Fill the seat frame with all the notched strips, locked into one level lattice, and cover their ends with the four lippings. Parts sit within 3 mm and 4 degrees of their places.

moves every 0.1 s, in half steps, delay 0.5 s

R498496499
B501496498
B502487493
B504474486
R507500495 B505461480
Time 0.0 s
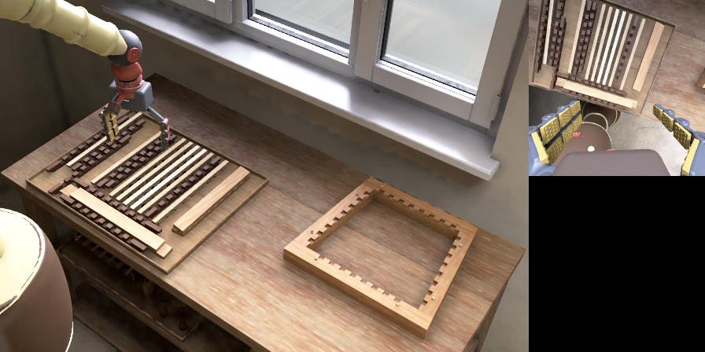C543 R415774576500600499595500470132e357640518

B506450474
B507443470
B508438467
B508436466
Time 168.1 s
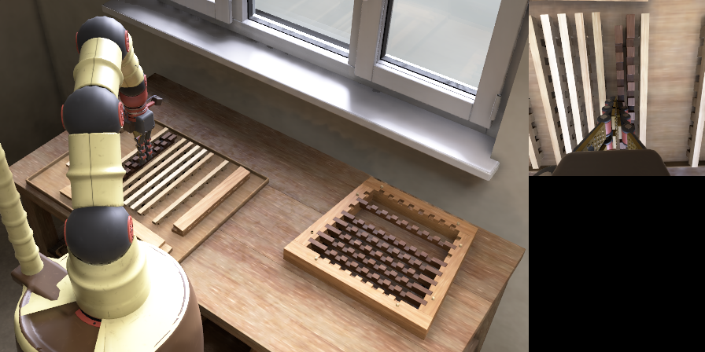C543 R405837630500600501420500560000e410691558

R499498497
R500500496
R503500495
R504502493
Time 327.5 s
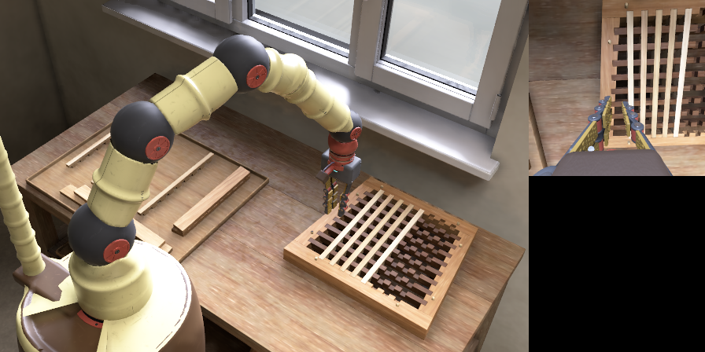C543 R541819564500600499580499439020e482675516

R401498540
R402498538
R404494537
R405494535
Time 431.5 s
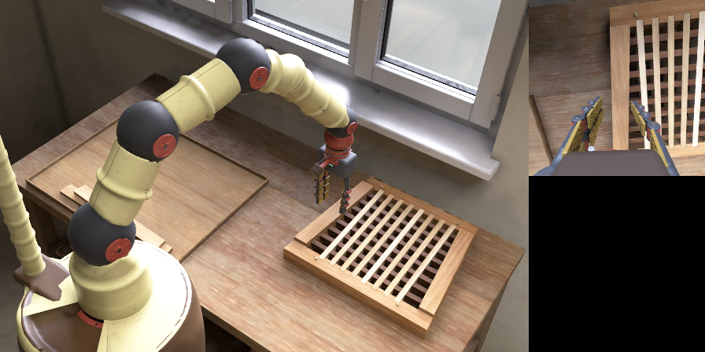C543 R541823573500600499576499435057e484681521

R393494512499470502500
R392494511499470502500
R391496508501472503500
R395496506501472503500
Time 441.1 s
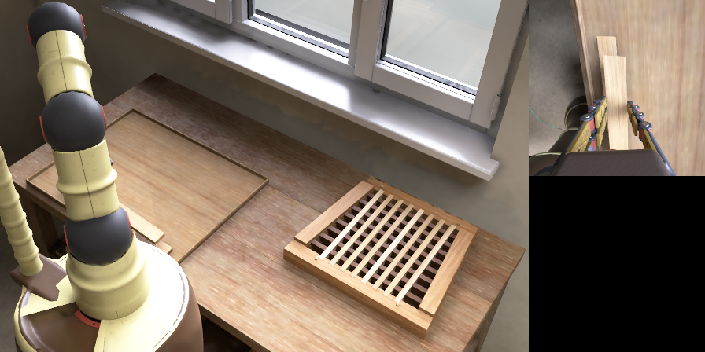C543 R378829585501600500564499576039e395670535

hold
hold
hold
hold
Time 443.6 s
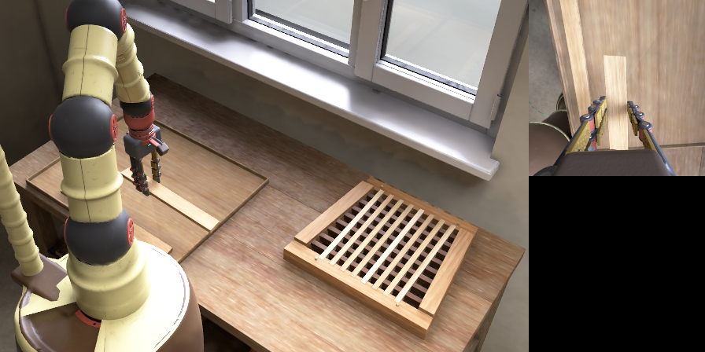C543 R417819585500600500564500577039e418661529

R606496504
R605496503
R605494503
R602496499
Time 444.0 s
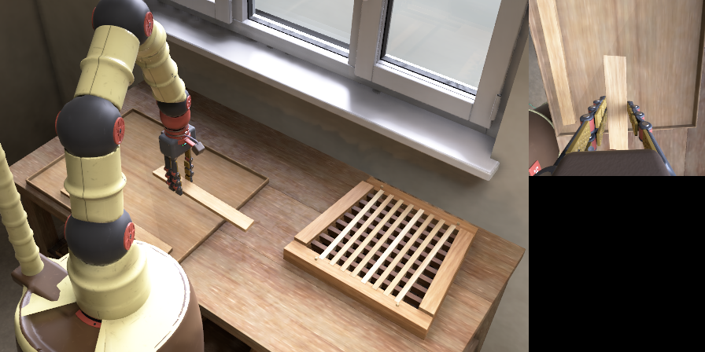C543 R440819585500600500564500577039e430662529

R602500499501498498500
R602498499
R604496500
R605496498
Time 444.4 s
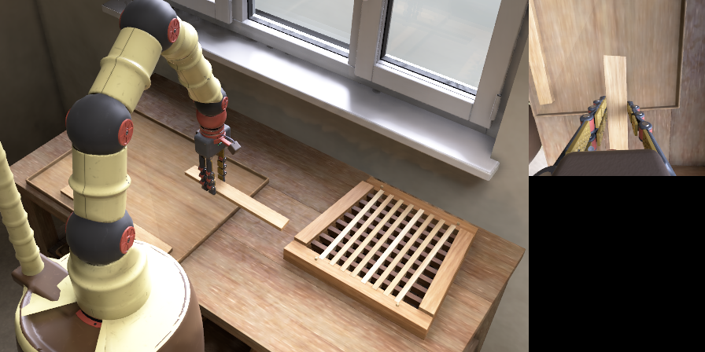C543 R463819586500600499563501578039e442664529

R606496497
R608496498
R608494500
R608496498
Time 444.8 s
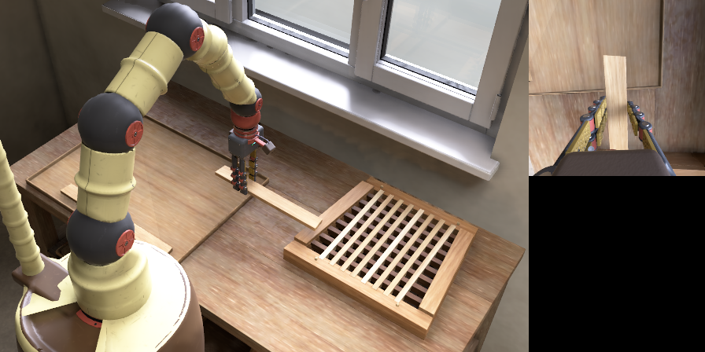C543 R485819586499600500562501578039e454668529

R609498496
R606498497499498497500
R605496503
R603496506
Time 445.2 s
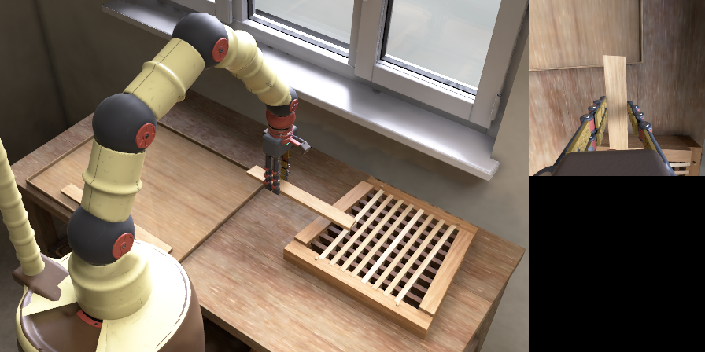C543 R507819586500600500562500578039e466673529

R602496504
R601492501502500497500
R598488499
R592490498
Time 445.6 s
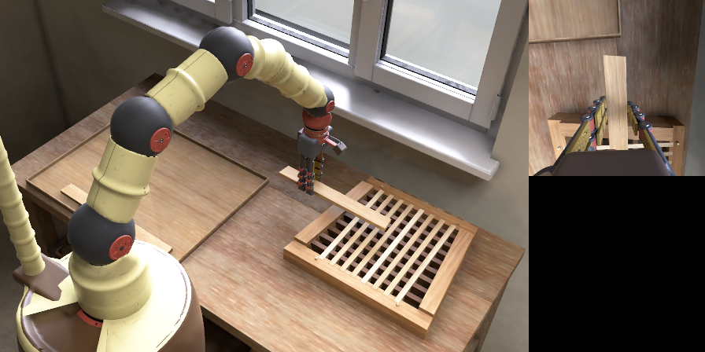C543 R530819586500600499562501579039e477681529

R586496499
R576498500
R568496502499498497500
R561494503
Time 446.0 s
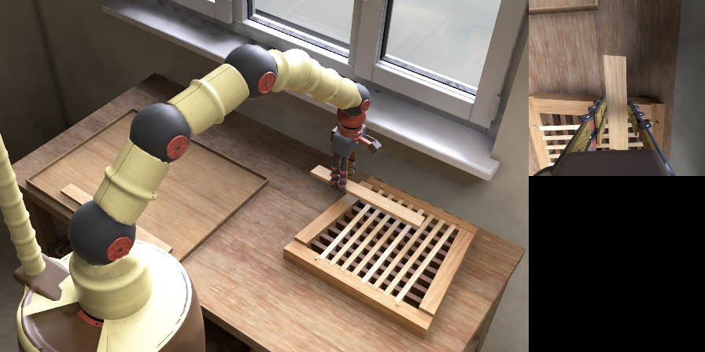C543 R552819587500600499561501579039e489691529

R555496502
R547504502
R539512504
R525520505
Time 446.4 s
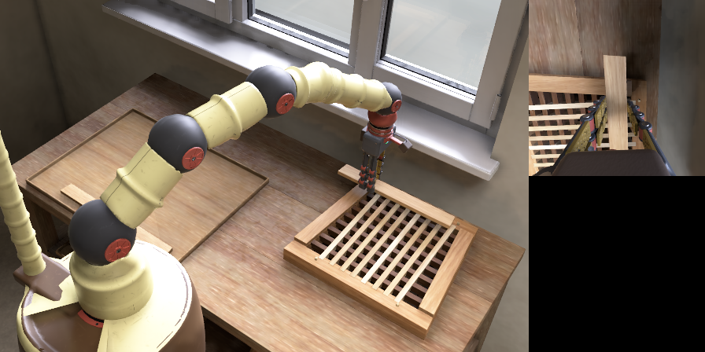C543 R571819586500600500561500579039e498703528

R516522505
R505520503
R499516502
R497512501
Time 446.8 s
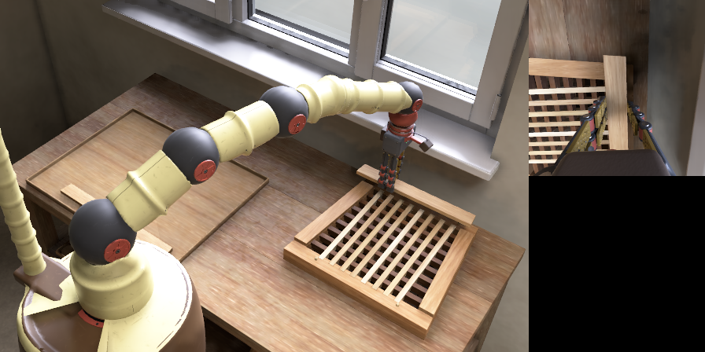C543 R584819587500600499561500580039e505717529

R497506501
hold
hold
R493494496
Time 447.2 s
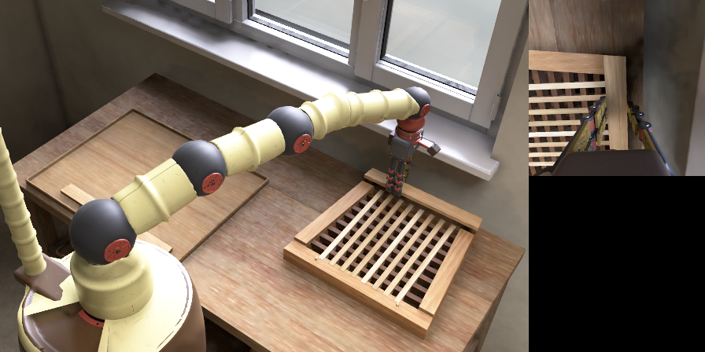C543 R589824589500600499561500580039e507729530

hold
hold
hold
hold
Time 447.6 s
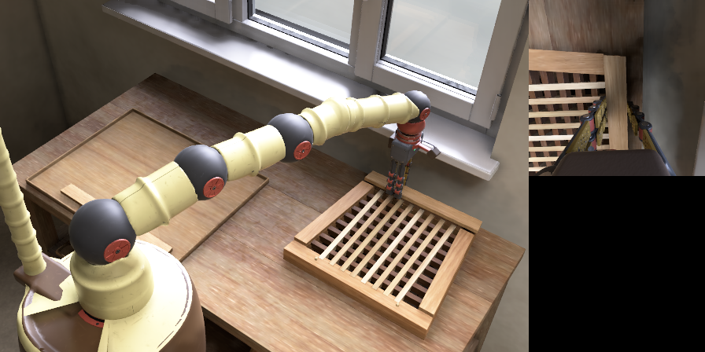C543 R590827589501600499561500580039e508734530

hold
R490494497
R489492496
R489492496
hold
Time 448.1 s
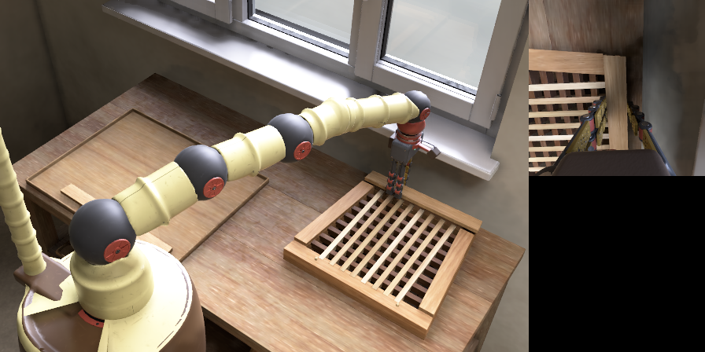C543 R590827589501600499561500580039e508734530

R492496498500500500500
hold
hold
hold
hold
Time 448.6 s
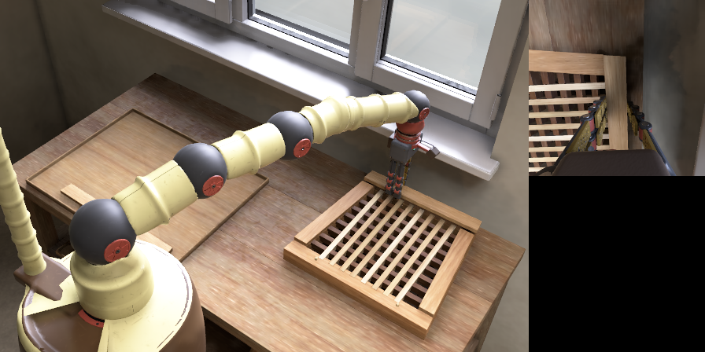C543 R589827589501600499561500580039e507732530

hold
hold
hold
R492496498
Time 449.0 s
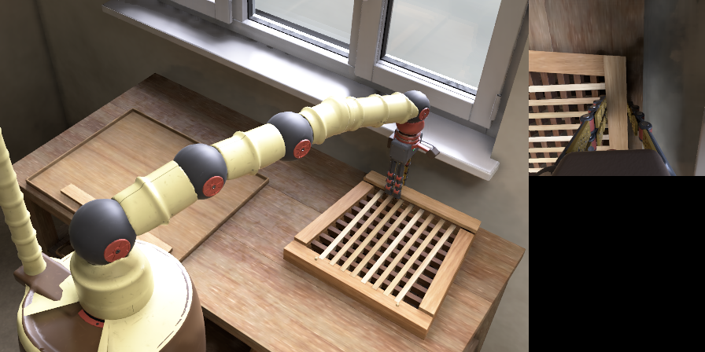C543 R589827590500600500561500580039e507733530

R490498497
R490500497
R492500498
R492500498
R493500496
R493500496
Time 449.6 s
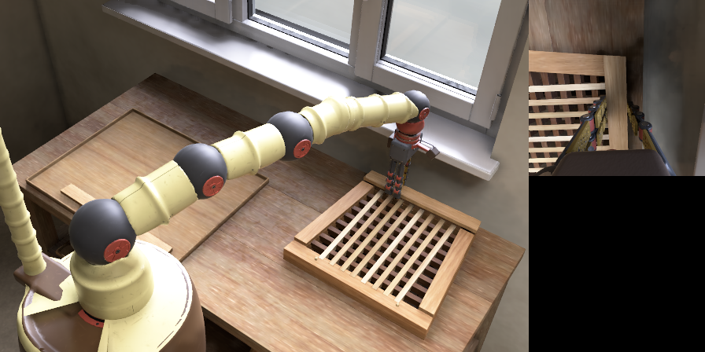C543 R589827590500600500561500580039e507733530

hold
hold
hold
hold
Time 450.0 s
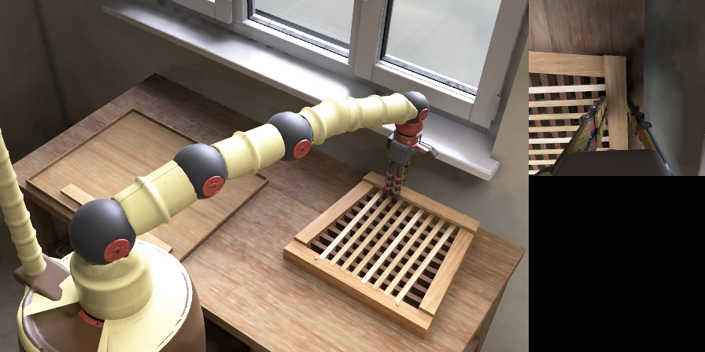C543 R589828590500600500561500580039e507733530

hold
hold
hold
R495498497
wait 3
R495500497
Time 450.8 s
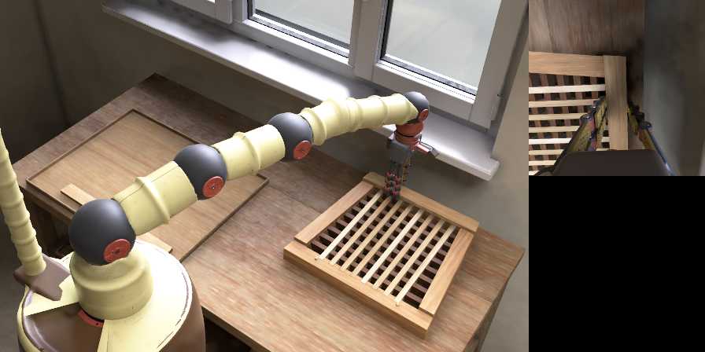C543 R589828590500600500561500580039e507733530

hold
hold
hold
hold
hold
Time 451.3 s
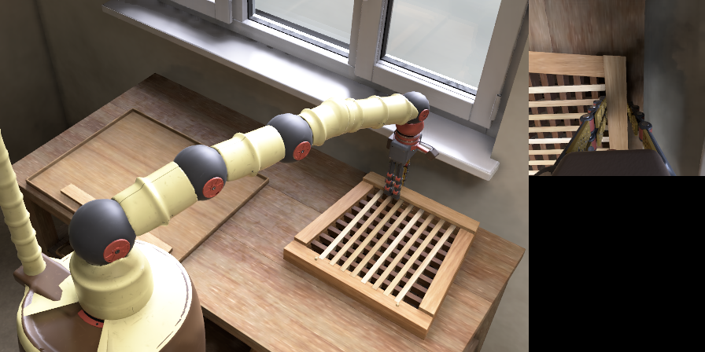C543 R589828590500600500560500580039e507734530

hold
R495496497
hold
hold
R494494499
R492490498
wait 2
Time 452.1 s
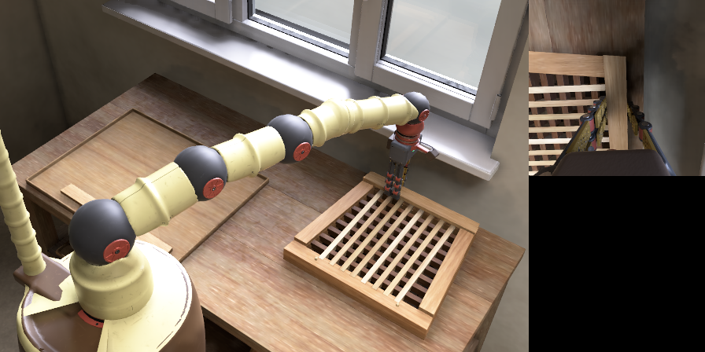C543 R589828590500600500561500580039e508735530

hold
R495496497
hold
hold
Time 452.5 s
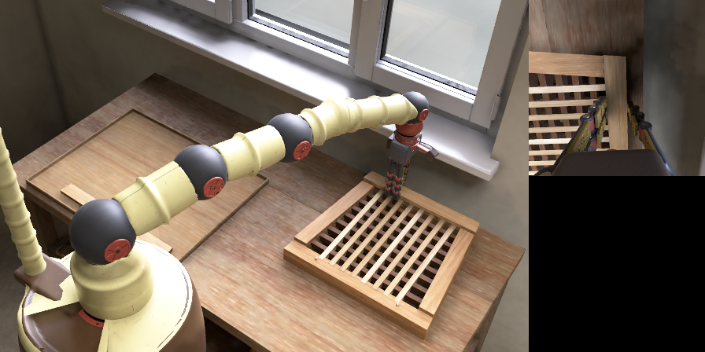C543 R589828590500600499561500579039e507734530

hold
hold
hold
hold
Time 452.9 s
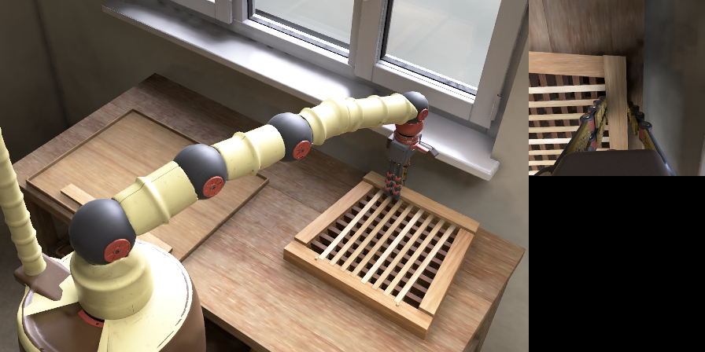C543 R589828590500600500561500580039e507734530

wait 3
R493496496
hold
R491496495
R491496495
hold
R493496496499500497500
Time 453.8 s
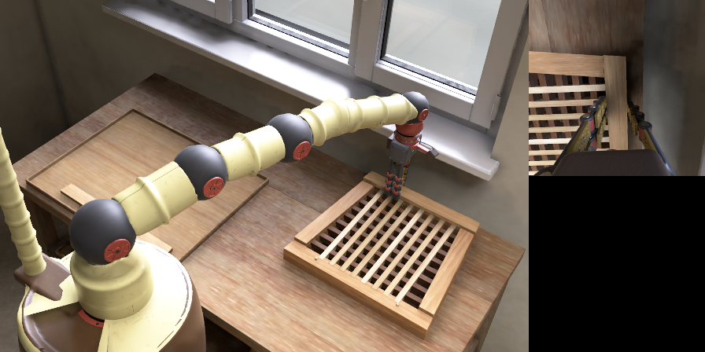C543 R589828590500600500561500580039e507734530

hold
R491494495
hold
hold
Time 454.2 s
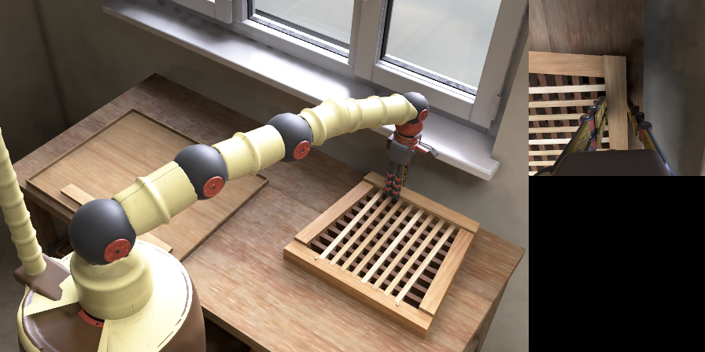C543 R589829590500600499561500580039e507734530

hold
hold
hold
hold
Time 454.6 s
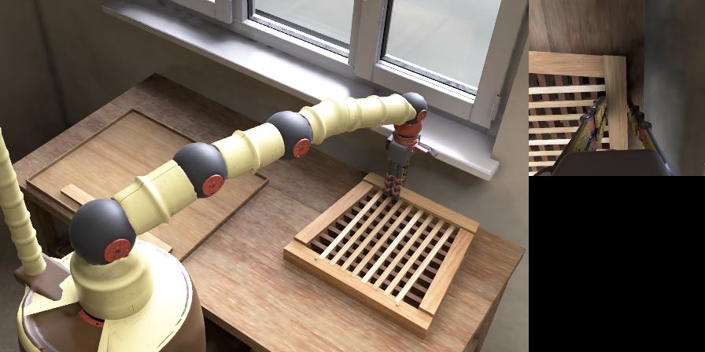C543 R589829590501600499561500580039e507733531

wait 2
R493496496
R493498496
R493500496
hold
R493500496
R493500496
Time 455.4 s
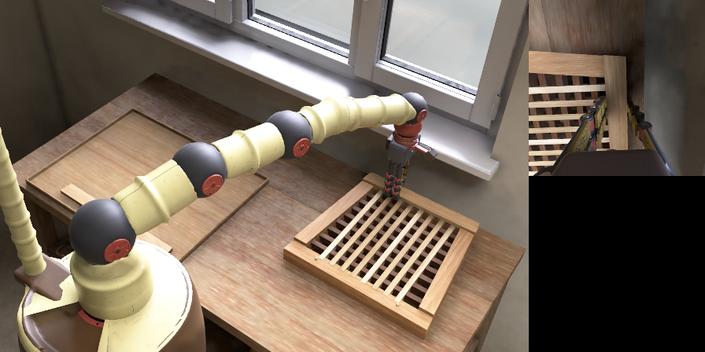C543 R589829590501600499561500580039e507732530

R493502496
R493500496
R493500496
R493498496
